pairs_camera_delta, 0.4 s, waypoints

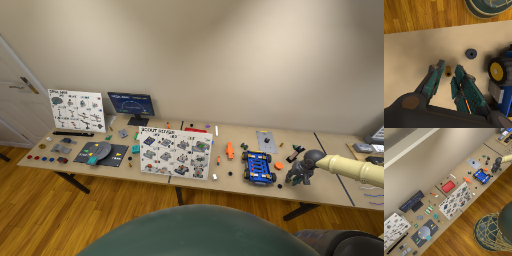R 579 299 887, 0 67 74, -87 -37 33, 26. Base. Camera 1672, 0 -67 -74

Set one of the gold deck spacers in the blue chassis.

position x=+0 y=+0 z=+0 grip=-26
